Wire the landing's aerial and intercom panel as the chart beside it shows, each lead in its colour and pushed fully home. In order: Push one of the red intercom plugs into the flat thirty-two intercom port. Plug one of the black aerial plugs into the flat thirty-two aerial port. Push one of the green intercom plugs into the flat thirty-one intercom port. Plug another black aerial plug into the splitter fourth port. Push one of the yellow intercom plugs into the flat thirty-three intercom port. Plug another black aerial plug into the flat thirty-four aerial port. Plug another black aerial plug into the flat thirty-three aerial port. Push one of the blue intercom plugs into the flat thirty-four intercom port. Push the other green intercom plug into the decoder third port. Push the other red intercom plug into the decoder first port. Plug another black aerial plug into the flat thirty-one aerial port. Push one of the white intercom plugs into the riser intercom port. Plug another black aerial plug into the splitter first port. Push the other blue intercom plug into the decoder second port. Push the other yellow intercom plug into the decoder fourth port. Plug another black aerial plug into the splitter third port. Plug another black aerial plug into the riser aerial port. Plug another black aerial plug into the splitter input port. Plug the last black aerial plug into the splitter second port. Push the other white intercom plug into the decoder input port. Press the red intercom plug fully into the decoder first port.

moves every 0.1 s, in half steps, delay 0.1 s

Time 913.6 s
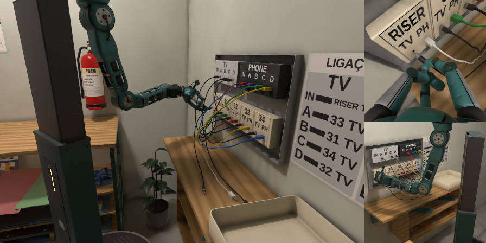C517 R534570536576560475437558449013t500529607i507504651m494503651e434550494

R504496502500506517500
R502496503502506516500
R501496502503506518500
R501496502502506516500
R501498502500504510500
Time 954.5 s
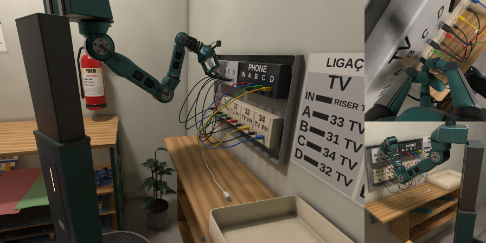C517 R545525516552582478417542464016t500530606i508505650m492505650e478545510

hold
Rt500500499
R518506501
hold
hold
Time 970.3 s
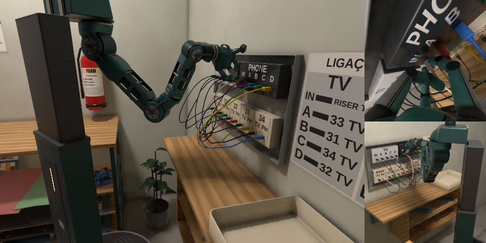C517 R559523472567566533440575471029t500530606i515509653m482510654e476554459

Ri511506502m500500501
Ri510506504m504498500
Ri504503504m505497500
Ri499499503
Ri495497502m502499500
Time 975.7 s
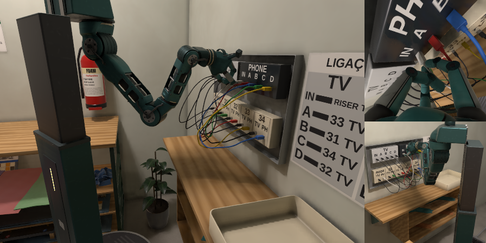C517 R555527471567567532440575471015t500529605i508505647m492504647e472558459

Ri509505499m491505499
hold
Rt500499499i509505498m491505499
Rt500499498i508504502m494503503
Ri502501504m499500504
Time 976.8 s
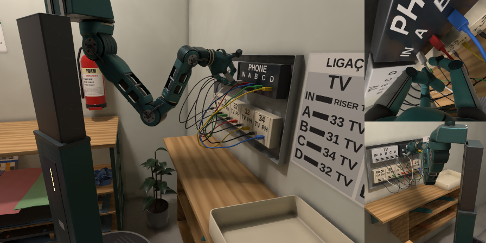C517 R555527472567566533440575471027t500529606i516509652m484509652e472558459

hold
R497496500498500501500
R489480498492498503500
R475464496485496506500
R453460490480494510500
R431468482480492513500
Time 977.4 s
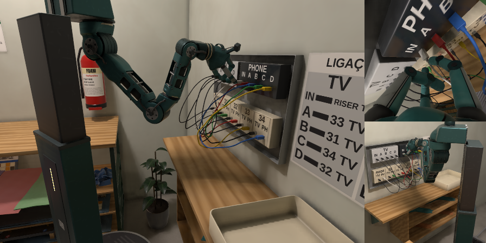C517 R550521471564572528438569463027t500529606i515509652m484509652e477552457

R421484462484492509500
R418498441490496503500
R421510424499500498500
R425514416509500496500
R429512418515502494500
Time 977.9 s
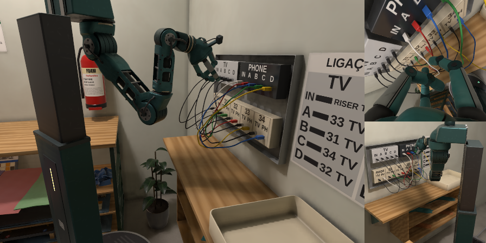C517 R529521455562574525438566457027t500529606i515509652m484509652e468554443

R433508428518504491500
R444504442518506494500
R458500457518506497500
R478500477512504499500
R492500493
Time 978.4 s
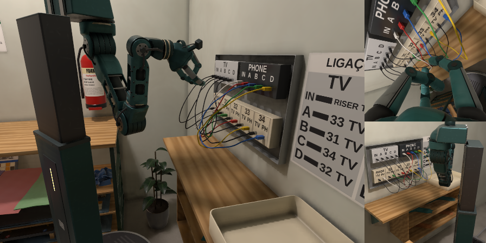C517 R516522442567566533440575470027t500529606i515509652m484509652e453559434

R500500500
hold
Rt500497511i510506500m489506500
Rt500484529i512507501m487507501
Rt500479531i517510504m482510504
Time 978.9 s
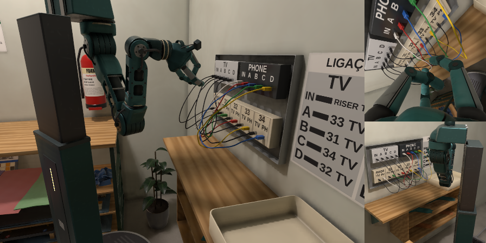C517 R516522442567567533440575471034t500525619i522513652m477513652e453559434

Rt500482518i519511503m481511503
Rt500480513i518510502m482511502
Rt500473516i516509499m484509499
R500500500t500474514i515509498m485508498
Rt500482505i514508497m487507497
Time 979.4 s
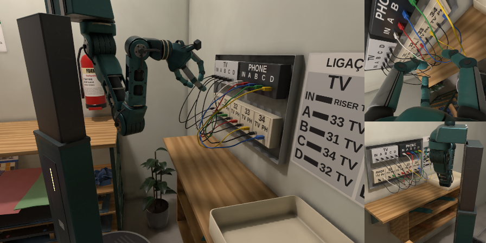C517 R516522442567567533440575471065t500487651i547527655m452528655e453559434

Rt500486501
Rt500483501
Rt500472504
Rt500471503
Rt500473500
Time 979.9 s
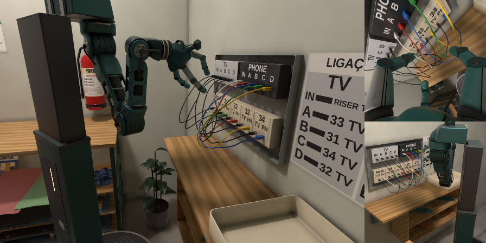C517 R516522442567567533440575471101t500454655i556532653m444533653e453559434

Rt500502499i491495500m510494500
Rt500523501i480488500m520488500
Rt500533495i485491502m516491502
Rt500537487i487493502m513493502
Rt500535482i488493501m512493501
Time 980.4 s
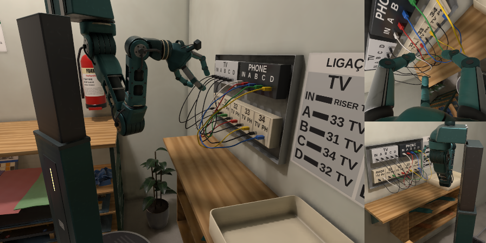C517 R516522442567567533440575471059t500477650i540523654m461523654e453559434

Rt500529481i487492500m513492500
Rt500523484i486492499m514492499
Rt500519486i486492499m514492499
Rt500516487i488493498m512493498
Rt500515481
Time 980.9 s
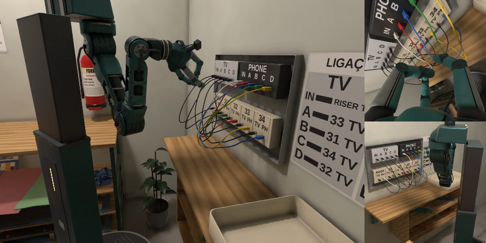C517 R516522442567567533440575471025t500517625i520511653m480511653e453559434

Rt500512482
Rt500507488
Rt500502492
R501500502499500498500t500500495
R512496513492502496500
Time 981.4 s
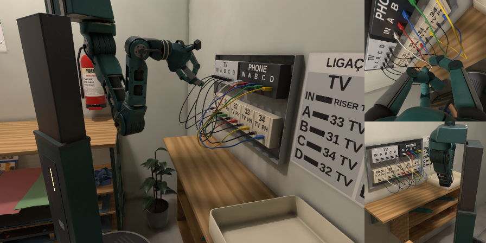C517 R516522442567566532440575470027t500528605i516509652m484509652e453559434

R526494525482504493500
R549490538476506491500
R563488548470506487500
R566490555464504482500t500501501
R566492558461500482500
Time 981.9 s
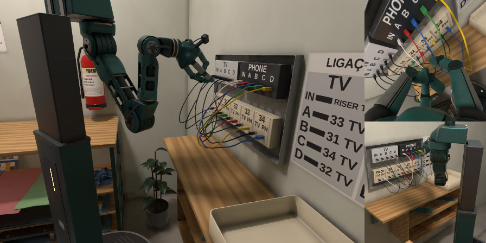C517 R529519451575565514446572456027t500529603i516509652m484509652e463558445

R574496545473504488500t500501502
R582498529492512496500t500500502
R574502515516516505500t500500502
R556504505536518511500
R540508500541516514500
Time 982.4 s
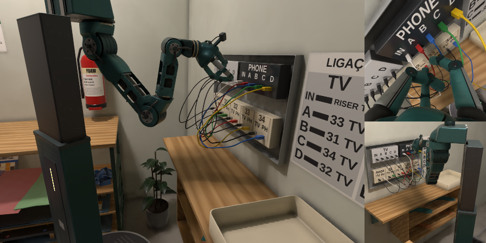C517 R548519458576565507442572461027t500529606i516509652m484509652e472556456

R529508498537512512500
R520508500530510510500
R513506500523508508500
R507502502
hold
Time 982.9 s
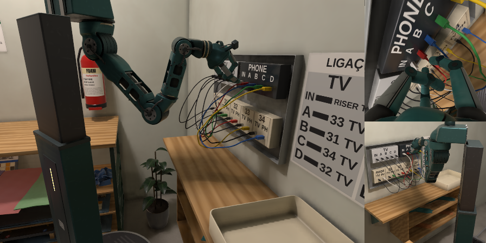C517 R553521458571568517434573484027t500529607i516509652m484509652e474554456

R500500500500500500500
hold
R500502500
R506514501
R512526503
R522526506
R526520505
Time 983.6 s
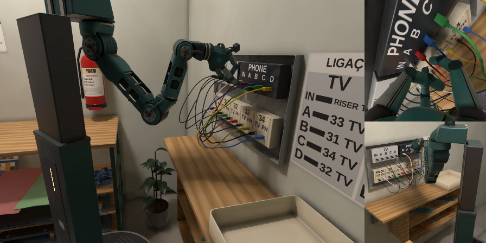C517 R555525459571568517434573484027t500529607i516509652m484509652e473556457

R517510502
R506504501
hold
hold
hold
Ri490494499m512493498
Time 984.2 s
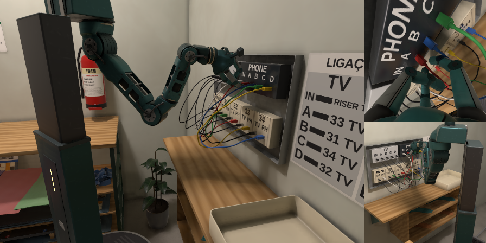C517 R558526459571568517434573484027t500529607i516509652m484509652e473556458

Ri482490489m518490489
Ri482490489m518490489
Ri482490488m510494495
Ri483490487m517490487
hold
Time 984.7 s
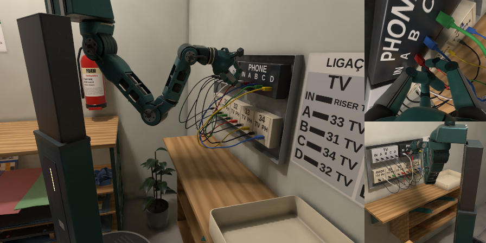C517 R558527459571569517433573484013t500529607i505503648m492505650e473556458

Rt500500499i486492489
Rt500500498i488493490
hold
hold
hold
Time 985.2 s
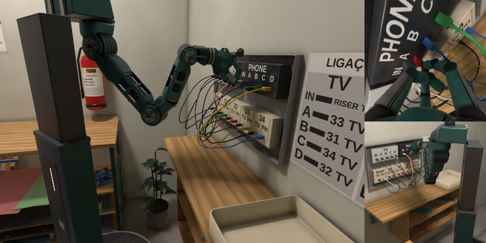C517 R558527459571569517433573484010t500529605i503502646m494503648e473557458

Rt500500501
R501496502t500500502
R504498505
R509500508
R511502512
R514502512t500500498
R517502512
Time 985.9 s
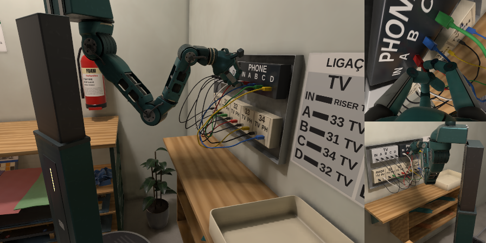C517 R558527459571568517433573484010t500529606i504502646m494503647e473557459

R521500512
R522500513
R525500514t500500501
hold
Rt500500502
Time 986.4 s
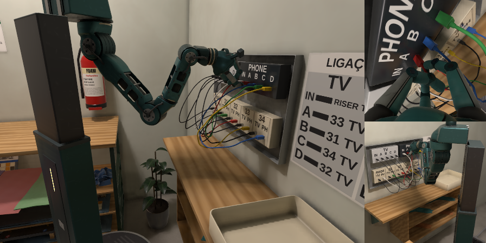C517 R558527460571569517433573484010t500530605i504502645m495503647e473556459

hold
hold
R520502513
R516504511t500500499
R510504507t500499498
R504502505
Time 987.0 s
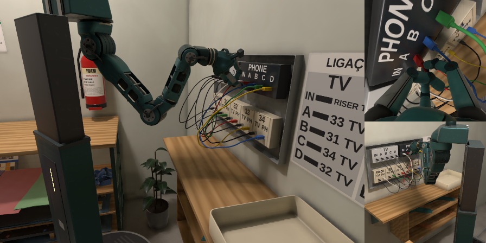C517 R558528460571568517433573484010t500530606i504502645m495503647e473557459

R500502503
R498500501t500500501
R498500501
Rt500501502
hold
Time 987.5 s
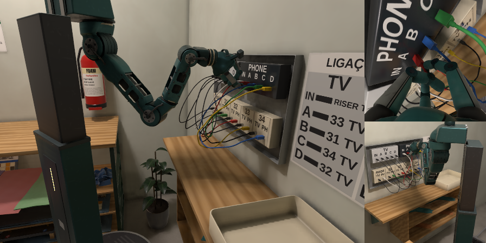C517 R558528460571568517434573484010t500529606i504502646m495503647e472557459

hold
Ri503502503m492505505
Rt500499499i508505506
Rt500499498i509505506
Ri514508507
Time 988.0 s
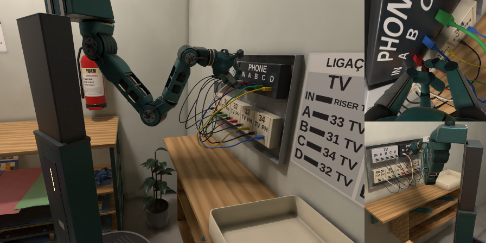C517 R558528460571568517434573484020t500529605i510506651m488507652e472557459

Ri507504503
Rt500500501i502501501
Ri498499499
Rt500501502
Ri498499499
hold
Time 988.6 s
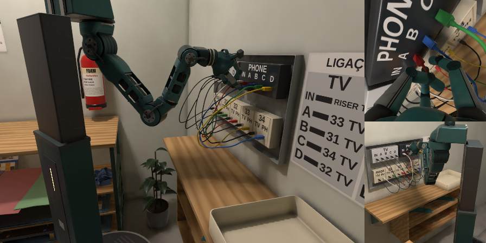C517 R558528460571568517434573484024t500530607i514508653m487508652e472557459

hold
R485480496499500498500
R470460493496498495500
R456450488488492491500
R446454481480484487500
R441470462480480487500
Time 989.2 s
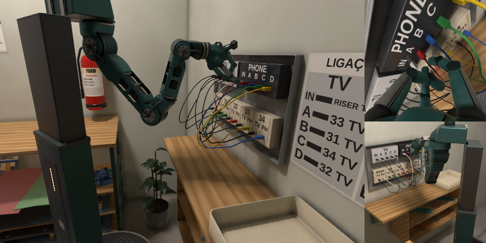C517 R549519457574565516439575474024t500530607i514508653m487508652e472555454

R438488441488480491500
R427502430501484502500
R416510431512490509500
R412512439515492514500
R415514446515492516500
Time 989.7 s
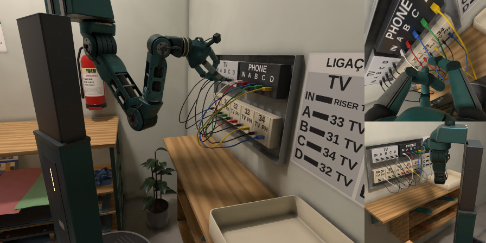C517 R529519441571565525442575468024t500530606i514508653m487508652e461556437

R430508457511490514500
R448504467507488510500
R473502480
hold
hold
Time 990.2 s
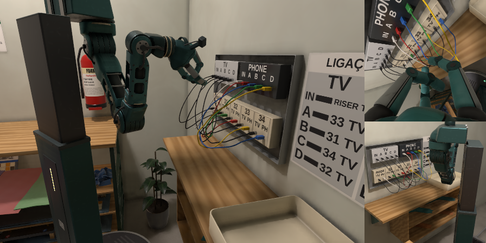C517 R518520434565568534440573468024t500530606i514508653m487508652e454555430

hold
hold
hold
Rt500489523i510506499m490506499
Rt500480531i514508502m486508502
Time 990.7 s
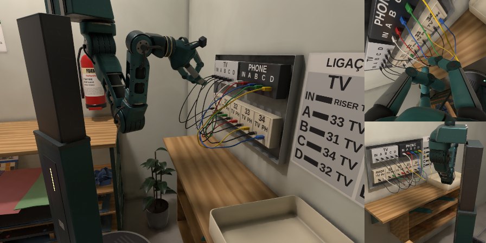C517 R518520435565568534440573468026t500528612i515509652m485509652e454555430

R498500501t500481525i516510504m483510504
Rt500483512i518511503m481511503
Rt500476515i517510501m483510501
Rt500474515i515509499m485509499
Rt500472513i515509498m485509498
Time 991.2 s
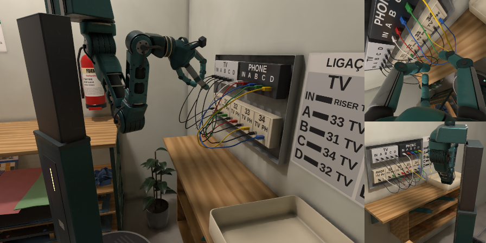C517 R518520435565568534439573468051t500493647i541523655m459524655e454555430

Rt500473508i515509497m485509497
Rt500474505i512507498m488507498
Rt500475502
Rt500476499
Rt500477498
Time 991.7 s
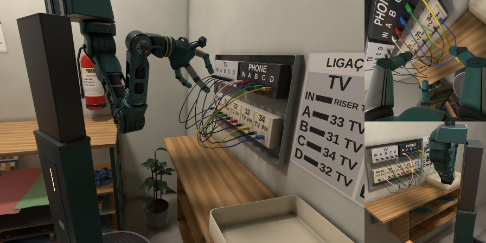C517 R518520435565568534439573468102t500452655i556532653m444533653e454555430

Rt500482497
Rt500490498
hold
hold
hold
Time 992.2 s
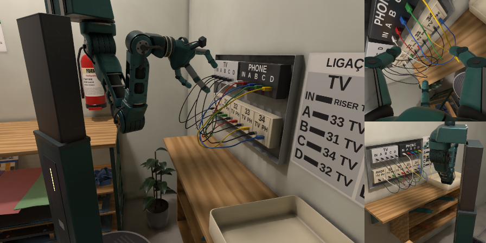C517 R518520435565568534439573468114t500435653i556533653m443533653e454555430

hold
hold
hold
hold
hold
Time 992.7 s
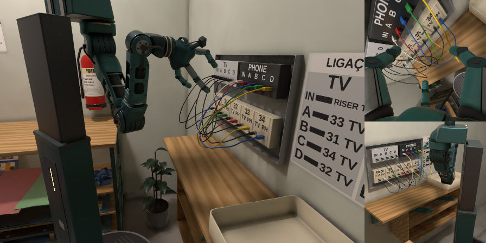C517 R518520435565568534439573468114t500435653i556533653m443533653e454555430

hold
hold
hold
hold
hold
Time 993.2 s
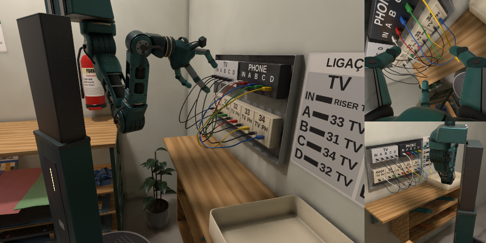C517 R518520435565568534439573468114t500435653i556533653m443533653e454555430

done
